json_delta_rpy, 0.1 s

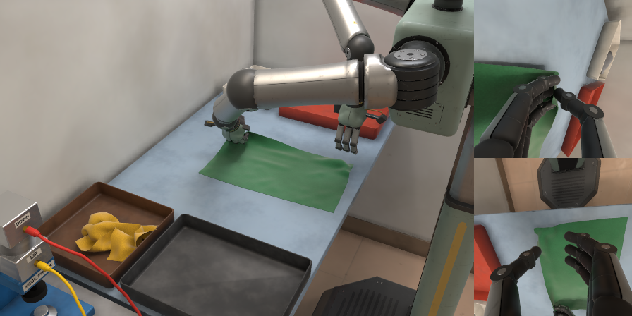R 237 -44 133, -1 -14 -99, 1 99 -14, 38, tips 0 -28 145, 23 27 146, 0 27 146, -23 27 146. L 626 -70 41, 15 -72 -68, 13 -67 73, 0, tips 0 10 143, 23 2 145, 0 -7 148, -23 0 145. Base. Camera -46 1226 933, 39 -73 -56, -88 -47 0

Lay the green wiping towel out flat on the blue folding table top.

{"left": {"position": {"x": 1.0, "y": -1.3, "z": -1.0}, "rotation": {"roll": 0.5, "pitch": 0.1, "yaw": -0.9}}}
